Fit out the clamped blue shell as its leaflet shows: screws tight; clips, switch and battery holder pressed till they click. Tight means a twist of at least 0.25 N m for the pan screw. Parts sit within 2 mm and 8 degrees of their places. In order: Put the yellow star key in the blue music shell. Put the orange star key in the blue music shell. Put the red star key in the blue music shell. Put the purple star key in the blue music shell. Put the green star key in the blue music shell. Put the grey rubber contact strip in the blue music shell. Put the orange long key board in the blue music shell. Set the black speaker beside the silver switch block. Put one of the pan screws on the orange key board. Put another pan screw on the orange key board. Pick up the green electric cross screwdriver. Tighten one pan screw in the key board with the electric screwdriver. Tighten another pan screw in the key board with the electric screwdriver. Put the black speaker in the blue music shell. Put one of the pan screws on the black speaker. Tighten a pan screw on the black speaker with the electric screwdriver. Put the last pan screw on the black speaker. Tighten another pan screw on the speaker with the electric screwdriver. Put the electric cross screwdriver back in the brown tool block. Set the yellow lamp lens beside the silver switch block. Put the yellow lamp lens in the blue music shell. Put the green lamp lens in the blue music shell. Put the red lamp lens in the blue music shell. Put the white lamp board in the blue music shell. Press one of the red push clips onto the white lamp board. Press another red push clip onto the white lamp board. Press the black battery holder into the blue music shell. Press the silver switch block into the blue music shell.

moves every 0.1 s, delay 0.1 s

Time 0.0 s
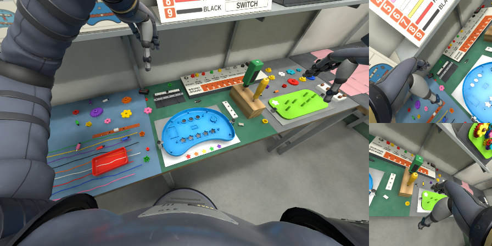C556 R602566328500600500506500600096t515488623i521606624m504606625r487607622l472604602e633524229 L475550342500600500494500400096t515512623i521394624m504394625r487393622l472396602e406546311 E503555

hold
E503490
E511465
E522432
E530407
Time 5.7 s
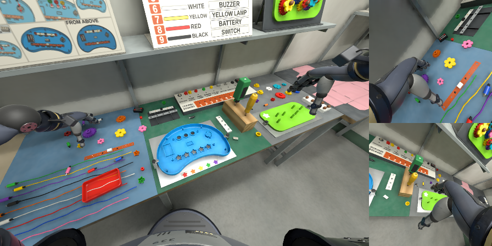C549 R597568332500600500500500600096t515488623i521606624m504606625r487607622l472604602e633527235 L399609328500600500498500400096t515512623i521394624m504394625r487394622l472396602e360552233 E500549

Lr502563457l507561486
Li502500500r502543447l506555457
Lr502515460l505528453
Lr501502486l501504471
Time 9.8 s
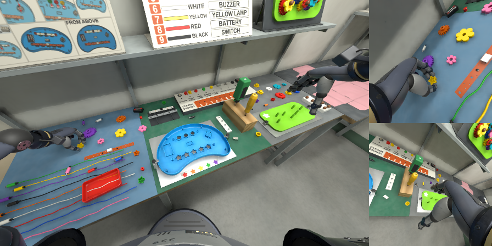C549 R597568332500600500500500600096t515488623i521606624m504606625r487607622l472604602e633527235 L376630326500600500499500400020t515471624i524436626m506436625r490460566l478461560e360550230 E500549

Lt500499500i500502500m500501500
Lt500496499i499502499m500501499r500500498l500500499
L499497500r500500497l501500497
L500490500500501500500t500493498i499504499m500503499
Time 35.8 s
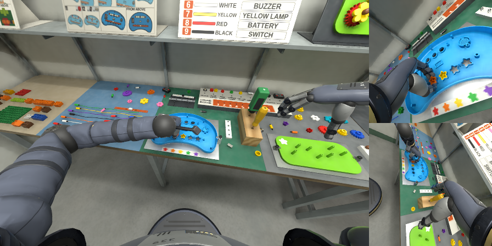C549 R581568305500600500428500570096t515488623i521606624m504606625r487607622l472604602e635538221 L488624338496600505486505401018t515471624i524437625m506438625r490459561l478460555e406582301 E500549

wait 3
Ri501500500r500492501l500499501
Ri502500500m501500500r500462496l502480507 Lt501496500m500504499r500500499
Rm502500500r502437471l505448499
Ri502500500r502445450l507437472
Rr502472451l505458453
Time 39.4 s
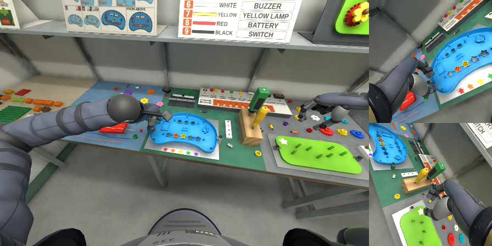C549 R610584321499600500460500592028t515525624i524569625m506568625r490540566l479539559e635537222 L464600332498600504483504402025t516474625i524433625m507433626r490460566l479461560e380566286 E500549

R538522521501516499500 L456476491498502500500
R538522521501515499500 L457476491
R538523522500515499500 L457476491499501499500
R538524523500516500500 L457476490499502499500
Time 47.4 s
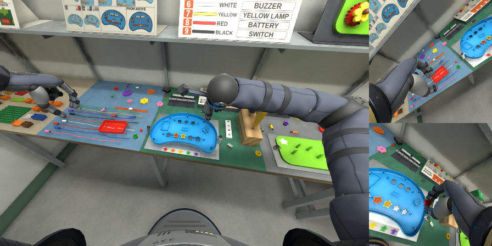C549 R518597338500600500522500598018t515530624i524563626m506562626r490541561l478540555e593558305 L409568320500600500475500403025t516474625i524433625m507433626r490460566l479461560e360551236 E500549

R453524499500498500500e457511518
R453524499e456512515
R454524500501498501500
R454525500501498501500
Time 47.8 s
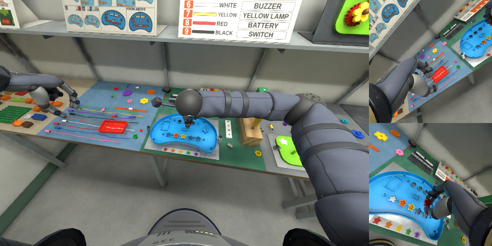C549 R498607338500600500519500598018t515530624i524563626m506562625r490541561l478540555e575563312 L409568320500600500476500403025t516474625i524433625m507433626r490460566l479461560e360551236 E500549

R457524500500498500500
R463521501500498500500
R472519501
R482516500
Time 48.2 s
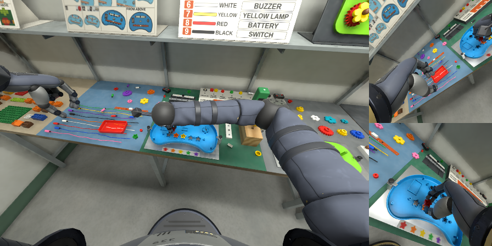C549 R482617338500600500517500599018t515530624i524563626m506562625r490541561l478540555e559569313 L409568320500600500476500403025t516474625i524433625m507433626r490460566l479461560e360551236 E500549

R491512500e491502500
R497508500e498501500
R500504500
R500502500
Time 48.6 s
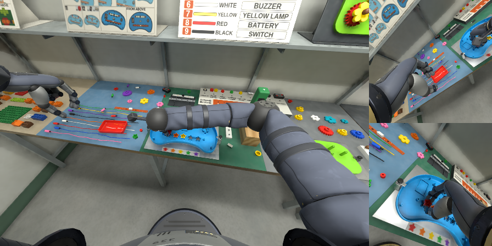C549 R480621338500600500517500599018t515530624i524563626m506562625r490541561l478540555e557570313 L409567320500600500475500403025t516474625i524433625m507433626r490460566l479461560e360551236 E500549

hold
hold
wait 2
R501503501502498501500
R501506502504496502500
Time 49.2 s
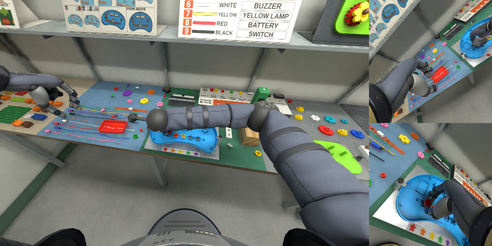C549 R480621339499600501516499599018t515530624i524563626m506562625r490541561l478540555e557570313 L409567320500600500475500403025t516474625i524433625m507433626r490460566l479461560e360551237 E500549

R501505502503497502500
hold
R500501500
R500503499
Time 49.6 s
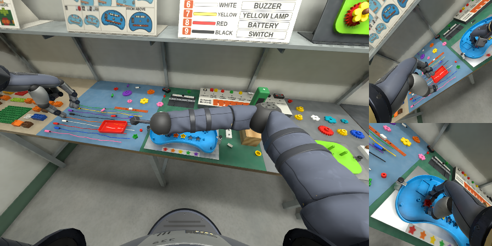C549 R480623339498600504513496599018t515530624i524563626m506562625r490541561l478540555e559571313 L409567320500600500475500403025t516474625i524433625m507433626r490460566l479461560e360551236 E500549

R500504499
hold
R501501500
hold
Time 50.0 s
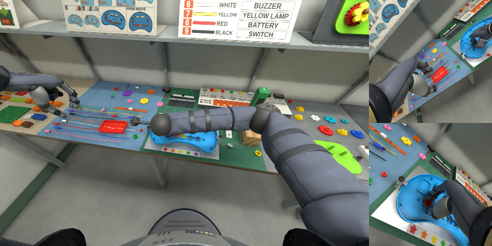C549 R480624339498600504513496599018t515530624i524563626m506562625r490541561l478540555e559572313 L409567320500600500475500403025t516474625i524433625m507433626r490460566l479461560e360551236 E500549

R500500500
hold
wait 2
Rt500502500i500498500m500499500
Rt500499500i500499500m500499500
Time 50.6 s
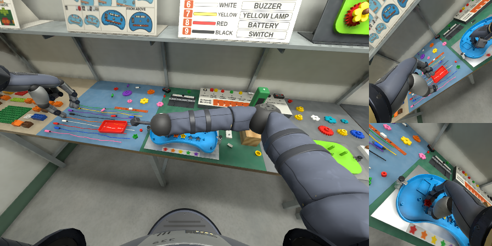C549 R480624339498600504513497599018t515530624i524563626m506562625r490541561l478540555e559572313 L409567320500600500475500403025t516474625i524433625m507433626r490460566l479461560e360551237 E500549

Rt500499500i500502500m500502500
Rt500498500i500503500m500503500
Rt500497500i500505500m500505500
Rt500496500i500504500m500504500
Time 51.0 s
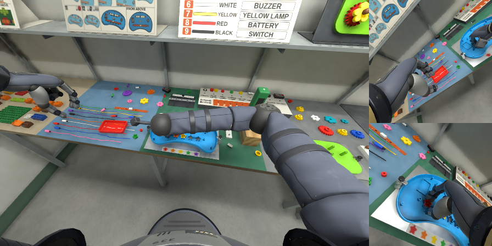C549 R480624339498600504513497599021t515528625i524565626m506563626r490541561l478540555e559572313 L409567320500600500475500403025t516474625i524433625m507433626r490460566l479461560e360551237 E500549

Rt500498500m500504500r500500502l500500502
Rl501499503
Rr500500503
Rl501499502
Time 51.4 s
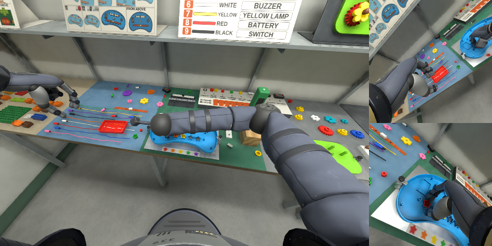C549 R480624339498600504513496599029t515525625i524569626m506569626r490541563l479540558e559572313 L409567320500600500475500403025t516474625i524433625m507433626r490460566l479461560e360551237 E500549

R501496500r500500502
R501490500r500500502l500500501
R504481499l500500501
R509473498
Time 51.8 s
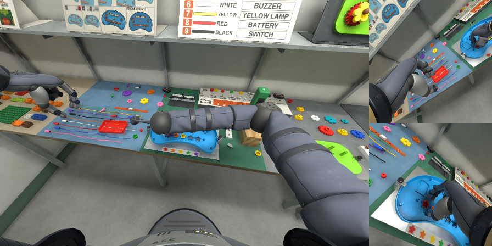C549 R480621339498600504513497599029t515525625i524569626m506569626r490541565l479539559e559571313 L409567320500600500475500403025t516474625i524433625m507433626r490460566l479461560e360551236 E500549

R519468496e518480502
R529467494
R538468493
R542470492r500499501
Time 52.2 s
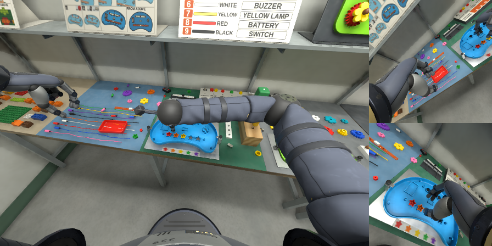C549 R492606337497600504513496599029t515525625i524569626m506569626r490541565l479539560e571563313 L409567320500600500475500403025t516474625i524433625m507433626r490460566l479461560e360551237 E500549

R545473491
R546476490e546487486
R547478489e547486482
R548478489e546487478 Le500500500
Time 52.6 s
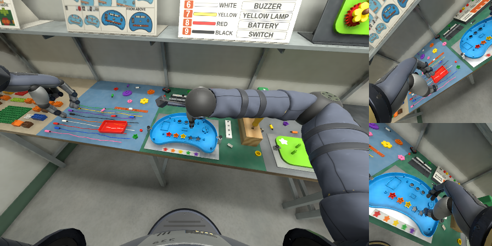C549 R511596333497600504513496599029t515525625i524569626m506569626r490540566l479539560e590558307 L409568320500600500475500403025t516474625i524433625m507433626r490460566l479461560e360551236 E500549

R547478489e546488475
R546478490
R545478491
R546480491
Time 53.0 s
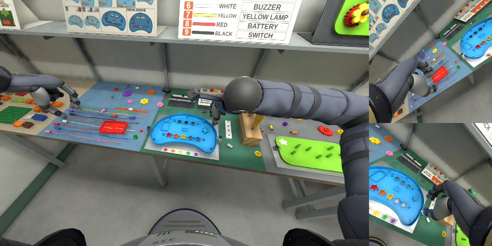C549 R531586328497600504513496599029t515525625i524569626m506569626r490540566l479539560e609554295 L409568320500600500475500403025t516474625i524433625m507433626r490460566l479461560e360551236 E500549

R547481491500501500500
R548482492500503499500
R549484495500506499500
R550487497499508500500
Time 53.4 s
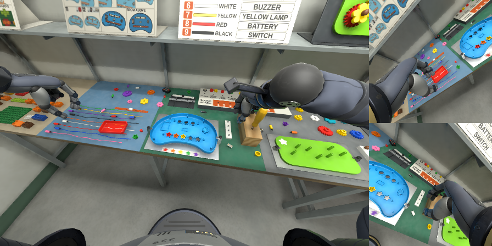C549 R549579325498600505516496599029t515525625i524569626m506569626r490540566l479539560e621552281 L409568320500600500475500403025t516474625i524433625m507433626r490460566l479461560e359551236 E500549

R551491500499509500500
R552496504499510499500
R551501507499510499500
R550506510499510500500
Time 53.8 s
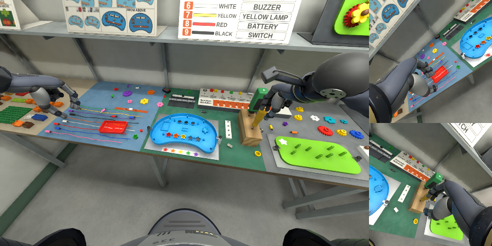C549 R574577326499600503531497595029t515525625i524569626m506569626r490540566l479539560e633552259 L409568320500600500475500403025t516474625i524433625m507433626r490460566l479461560e360551236 E500549

R548511513500510500500
R546516516500510499500
R543521517500509499500
R541525519500509500500
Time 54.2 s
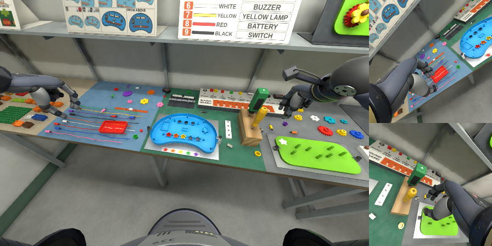C549 R594583332499600503544498590029t515525625i524569626m506569626r490540566l479539560e636554249 L409568320500600500475500403025t516474625i524433625m507433626r490460566l479461560e360551236 E500549

R538528521500510500500
R536530522500510499500
R534532523500510499500
R533533524500510500500
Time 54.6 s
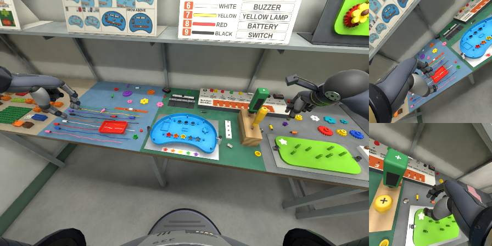C549 R610596342500600502557499582029t515525625i524569626m506569626r490540566l479539560e635556249 L409568320500600500475500403025t516474625i524433625m507433626r490460566l479461560e360551236 E500549

R531533525500509500500
R530533526500509500500e496506517
R529533526500510500500e494506520
R529533525500510499500e493507521
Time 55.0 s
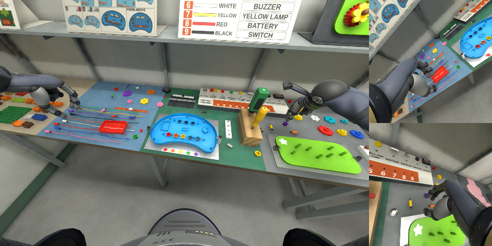C549 R624609352499600501568500573029t515525625i524569626m506569626r490540566l479539560e634558256 L409568320500600500476500403025t516474625i524433625m507433626r490460566l479461560e360551236 E500549

R527533522500509499500e492509521
R524530519500508500500e492511518
R518525515500506500500
R512520510501505500500
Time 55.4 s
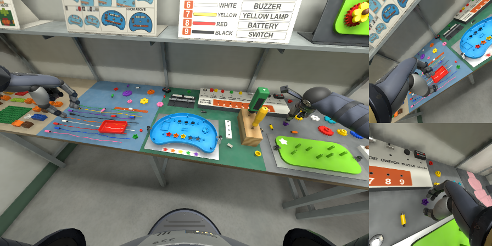C549 R635622360500600500576501565029t515525625i524569626m506569626r490540566l479539560e630563264 L409568320500600500475500403025t516474625i524433625m507433626r490460566l479461560e360551236 E500549

R506514506
R502509502
R500504501500501499500
hold
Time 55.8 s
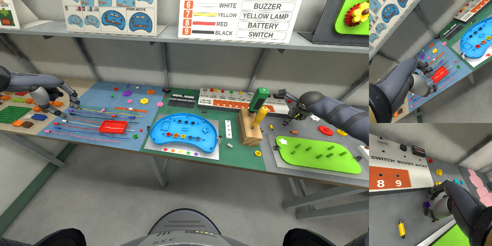C549 R636627362500600500578500563029t515525625i524569626m506569626r490540566l479539560e629564266 L409568320500600500475500403025t516474625i524433625m507433626r490460566l479461560e360551236 E500549

R500500500500500500500
R500500500
hold
hold
R501501497500498500500
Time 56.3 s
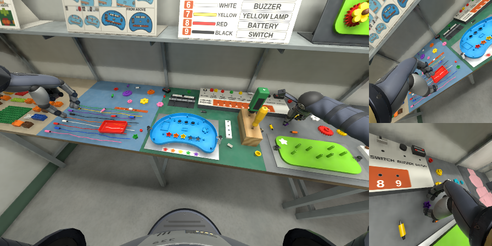C549 R636627362500600500578500563029t515525625i524569626m506569626r490540566l479539560e629564267 L409568320500600500475500403025t516474625i524433625m507433626r490460566l479461560e360551236 E500549

R502503495500496500500
R503505496500497500500
R501506499
R500506500
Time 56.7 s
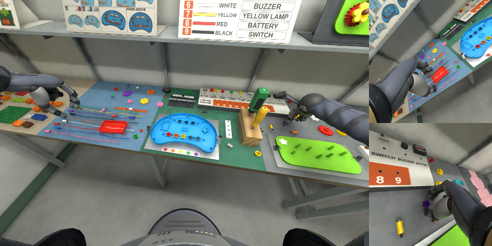C549 R637628360500600500575500566029t515525625i524569626m506569626r490540566l479539560e630564265 L409568320500600500475500403025t516474625i524433625m507433626r490460566l479461560e360551236 E500549

R500505501
hold
hold
hold
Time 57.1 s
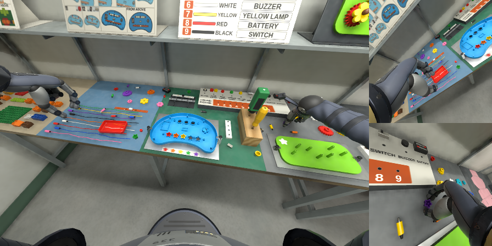C549 R637630360500600500575500566029t515525625i524569626m506569626r490540566l479539560e630565265 L409568320500600500475500403025t516474625i524433625m507433626r490460566l479461560e360551236 E500549

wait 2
Rt500506500i500492500m500494500
Ri500492500
Rt500506500i500492499m500494500
Ri500494499m500494499
R500496499t500504499m500498499r500500499
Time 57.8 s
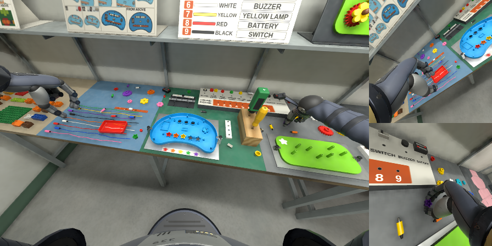C549 R637630360500600500575500566019t515529625i524562626m506564626r490540566l479539560e630565265 L409568320500600500475500403025t516474625i524433625m507433626r490460566l479461560e360551236 E500549

R499489499500499500500t501506498i499496499m500498499r500500498l500500498
R499479499500497500500r500500497
R498470498500495500500r500500497l500500497
R495462495500493500500r500500497
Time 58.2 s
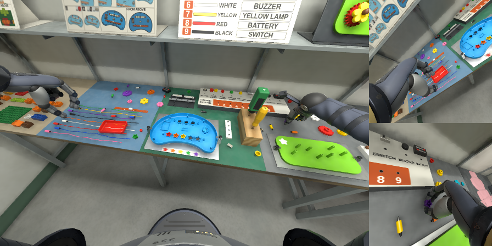C549 R637624360500600500573500568017t515529624i524561626m506562626r490540564l479539558e631563263 L409568320500600500475500403025t516474625i524433625m507433626r490460566l479461560e360551236 E500549

R490455491500492500500
R485455485500491500500r500501498l500501498
R479459479499490500500
R474464474499490500500
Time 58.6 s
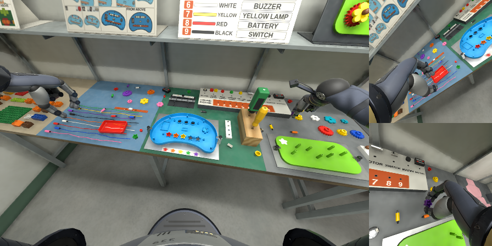C549 R632605355500600501564499576017t515529624i524560626m506562626r490540561l478540555e634558255 L409568320500600500475500403025t516474625i524433625m507433626r490460566l479461560e360551236 E500549

R470468471500490501500
R467471469500490501500
R465473468499491501500
R462477469499491500500
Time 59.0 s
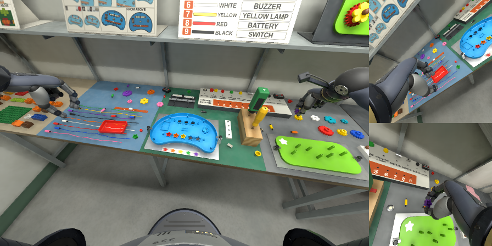C549 R619592343500600501553499585017t515529624i524560626m506562626r490541561l478540555e636554246 L409568320500600500475500403025t516474625i524433625m507433626r490460566l479461560e360551236 E500549

R459480473499490500500
R456483476499490501500
R454486478499490501500
R451488482500490501500
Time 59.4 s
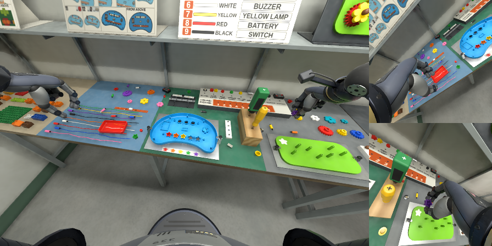C549 R601583331500600501540499592017t515529624i524560626m506562626r490541561l478540555e637553244 L409568320500600500475500403025t516474625i524433625m507433626r490460566l479461560e360551236 E500549

R449491488500490501500e496497522 Le500500501
R448495493499490501500e493497531
R448499498499490500500e491499537
R448503501499491500500e487499542
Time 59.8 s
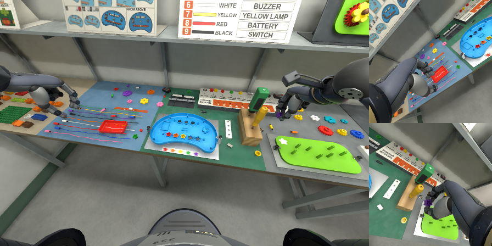C549 R579580326500600501526499597017t515529624i524560626m506562626r490541561l478540555e634552256 L409568320500600500476500403025t516474625i524433625m507433626r490460566l479461560e360551237 E500549

R448504503500492501500e483499544
R448504505500494501500e477498548
R448506506
R447507507
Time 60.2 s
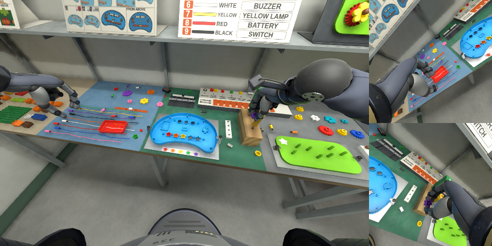C549 R560581328500600500516500599017t515529624i524560626m506562626r490541561l478540555e628552271 L409568320500600500476500403025t516474625i524433625m507433626r490460566l479461560e360551236 E500549

R447509507
R448511506
R450516505
R454523504e461508532
